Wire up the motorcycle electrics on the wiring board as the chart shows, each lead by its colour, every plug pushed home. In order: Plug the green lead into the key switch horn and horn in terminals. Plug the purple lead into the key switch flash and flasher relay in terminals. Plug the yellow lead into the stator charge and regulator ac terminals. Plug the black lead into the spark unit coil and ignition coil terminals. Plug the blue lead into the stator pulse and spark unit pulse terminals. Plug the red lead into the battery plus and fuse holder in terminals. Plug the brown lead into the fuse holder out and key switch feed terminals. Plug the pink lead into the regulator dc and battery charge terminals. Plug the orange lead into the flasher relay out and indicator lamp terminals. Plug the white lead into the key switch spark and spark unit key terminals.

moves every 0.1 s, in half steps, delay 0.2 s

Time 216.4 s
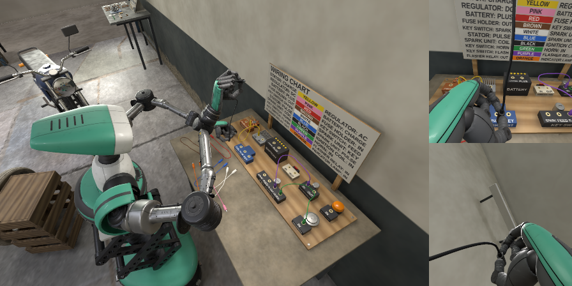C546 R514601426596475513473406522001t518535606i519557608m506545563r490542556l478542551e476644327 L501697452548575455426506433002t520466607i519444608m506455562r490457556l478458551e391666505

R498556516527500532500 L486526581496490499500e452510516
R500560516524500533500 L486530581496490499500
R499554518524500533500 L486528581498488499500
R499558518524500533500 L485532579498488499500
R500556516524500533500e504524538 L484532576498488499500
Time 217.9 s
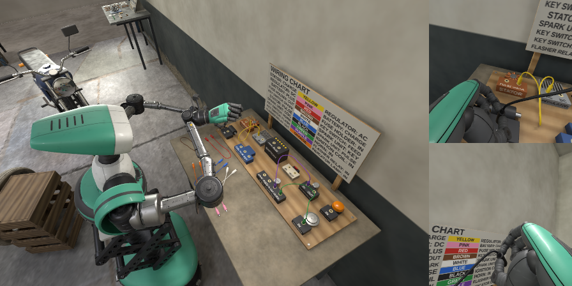C546 R514648439583549525555425463001t518535606i519557608m506545563r490542556l478542551e480665355 L497723504559572463445503417002t520466607i519444608m506455562r490457556l478458551e371675511

R499582527524498533500e492552521 L504510501t499491496i502509495
R497586532525498532500e488554520 L502500499
R496600536523500531500e486560521
R496602538521500529500e482558520
R497606543520498526500e480556520
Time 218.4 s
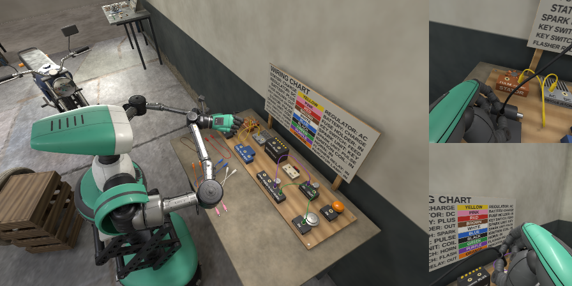C546 R513671447565566539575457449001t518535606i519557608m506545563r490542556l478542551e477680362 L499726505559572464445503417002t519466607i519444608m506455562r490457556l478458551e374677510

R498604547518498524500e478552521
R497606549517500523500e475550522
R495608548515500523500e473548522
R496606546515498521500e474544518
R499602543516498519500e475540516
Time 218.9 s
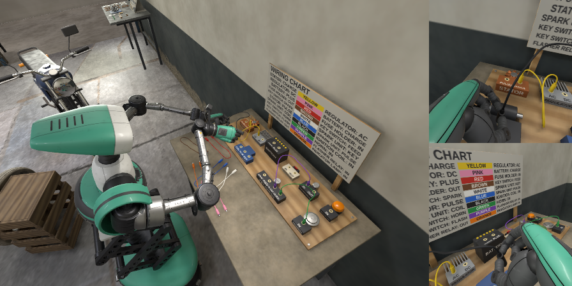C546 R512696458551571549581480445001t518535606i519557608m506545563r490542556l478542551e473691366 L499726505559572464445503416002t519466607i519444608m506455562r490457556l478458551e374677510

R505590535513498514500
R514576526508500510500
R520560518
R525548513
R522532510
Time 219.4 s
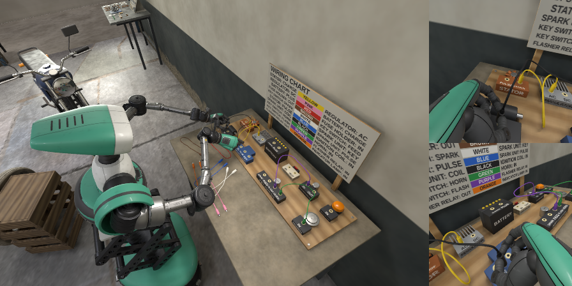C546 R513719467541572556583496444001t518535606i519557608m506545563r490542556l478542551e467700370 L499726505559572464445503416002t519466607i519444608m506455562r490457556l478458551e374677510

R517520507
R508508502
R502502501
hold
hold
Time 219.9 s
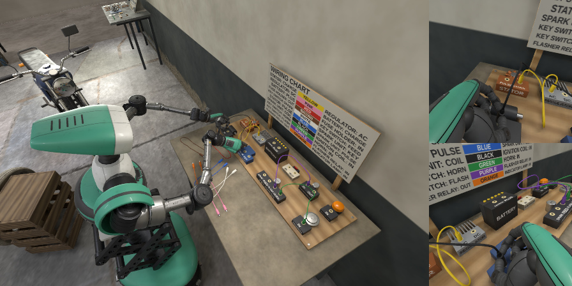C546 R517726469541572556583496444001t518535606i519557608m506545563r490542556l478542551e465702373 L499726505559572464445503416002t519466607i519444608m506455562r490457556l478458551e374677510

R506502508502500501500 L507506496500502500500
R510506515 L513512491
R509508513 L511512491
R505508503 L505508495
R501506498 L500506500
R499504498 L498506501
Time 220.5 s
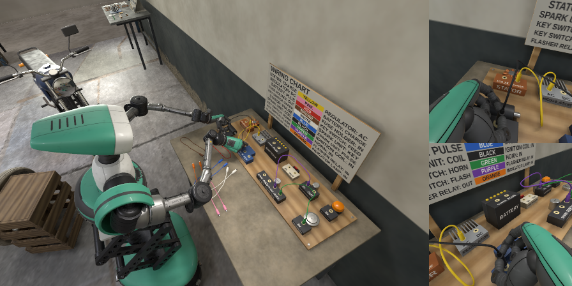C546 R519727472541572557583497444001t518535606i519557608m506545563r490542556l478542551e464701375 L501728504559572463444503417002t519466607i519444608m506455562r490457556l478458551e376678509

R498506499 L498506501
R500508500 L499508502
R500506500
R498504499
L498502499502500501500t500489495i501511493
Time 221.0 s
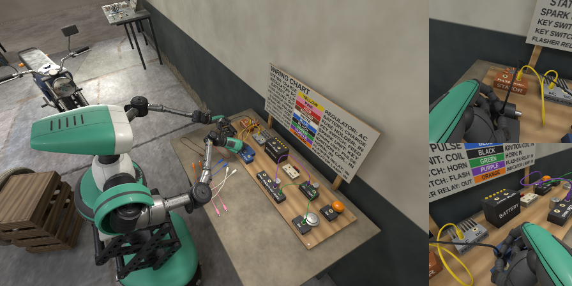C546 R519729471541571557583497444001t518535606i519557608m506545563r490542556l478542551e463702375 L501730504559572463444503417002t518466607i520444608m506455562r490457556l478458551e376679509

Lt501488493i502513491
Lt501486492i503515490
Lt502484491i504516489
Lt501482489i504518487
Lt501481489
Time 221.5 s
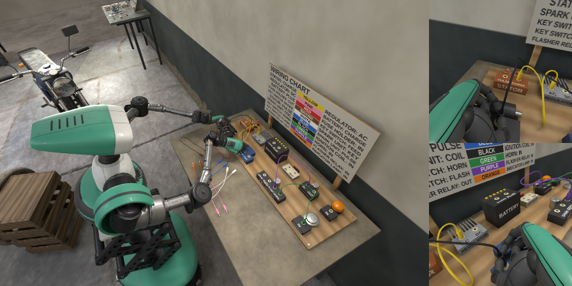C546 R519729471541571557583497444001t518535606i519557608m506545563r490542556l478542551e463702375 L501730505559572464444504417002t518466607i518444608m506455562r490457556l478458551e376679509

hold
L494504498i504518486
L494506498
L494508498500498500500
L494512498
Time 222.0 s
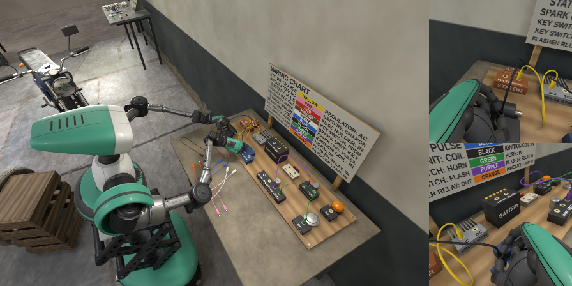C546 R519729471541571557583497444001t518535606i519557608m506545563r490542556l478542551e463702375 L501730504559572464444504417002t518466607i519444608m506455562r490457556l478458551e376679509

L494518498
L497522497
L499524498
L497526497
L496530499
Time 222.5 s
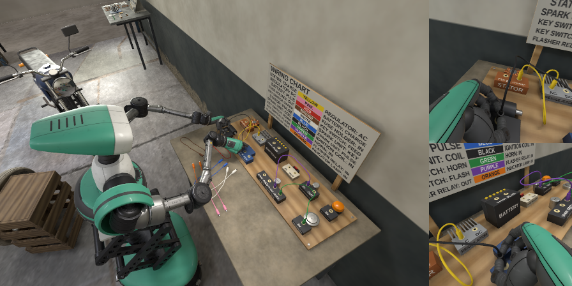C546 R519729471541571557583497444001t518535606i519557608m506545563r490542556l478542551e463702375 L501731504560571464445505417002t518466606i519444607m506455562r490457556l478458551e376680509

L497526497
hold
hold
R498504499
R496506499 Lt501481489i503519488
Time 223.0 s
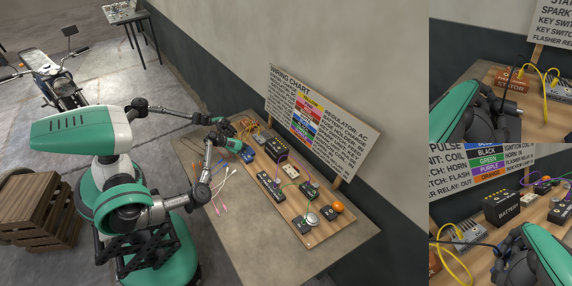C546 R519729471541571557583497444001t518535606i519557608m506545563r490542556l478542551e463702375 L501732504560571464445505417002t519466606i519443607m506455562r490457556l478458551e376681509

R496508499
R496512499e503498495
R498516499t502517491i504482487 L497522497
R500518500
R498522501
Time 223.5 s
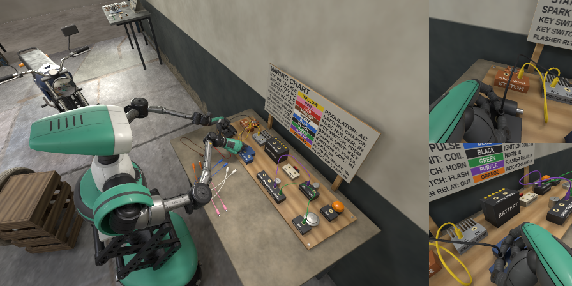C546 R518729471541571557583497444001t519535606i519557607m506545563r490542556l478542551e464702374 L501732505560571465445505417002t519466606i520443607m506455562r490457556l478458551e376681509

R498524501
R497526503
R497524503
R497524503
Rt499518489i503483490
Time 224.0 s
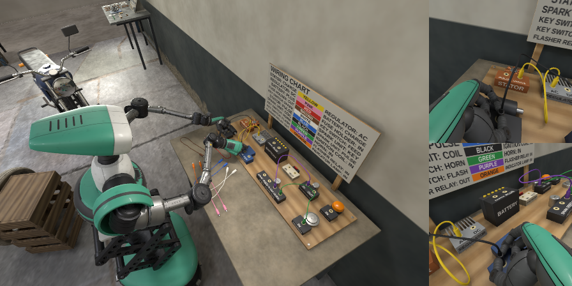C546 R519731470542571557583496444001t521535606i519557607m506545563r490542556l478542551e463703374 L501732504560571465445505417002t519465606i520443608m506455562r490457556l478458551e376681509

hold
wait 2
R499514504t499509495i501491495 L497514497t500490495i501510495
R499506504t500499500i500499500 L497508497t500500499i500501500
R499500504i500501500 L497502497t500501500i500499500
R498494501t500498501i500501500 L496496499t500503500
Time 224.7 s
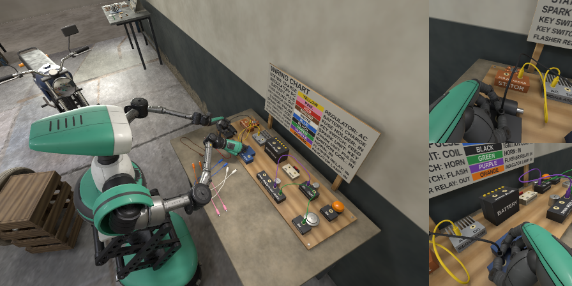C546 R518731471541571557583497444001t522535605i519558607m506545563r490542556l478542551e463703374 L500732504560572465445504416002t520465606i520442608m506455562r490457556l478458551e376681509

R492488492t500497501i500502500 L488488507t500503501i500499500
R487482480501500498500t500497500i500502500 L477480515501500498500t500503500i500498499
R481468472t498493500i499508500m500499504r500500503l501498502 L467462514501500496500t500503500i500496499e464476511
R475450470501500498500t497495500m500498507r500499504l500499503 L464442509t499502500i499496500m500501505r500502504l500502504
R472430472t496496501i498505501m500499507r500497504l501498505e519486476 L464420496t498501500i498497500m500502507r500501503l500501503
